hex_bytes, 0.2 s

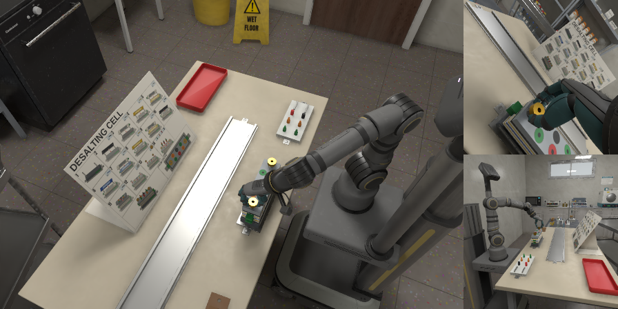R 56 914 504, 1 100 3, -96 0 27, 19, tips 12 22 104, 20 52 105, 5 55 105. Base. Camera 1033, 0 80 60, 100 0 0

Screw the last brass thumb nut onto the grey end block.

8037FF7FC7FE7FF8D9F2A800800800800800800800800800800800800
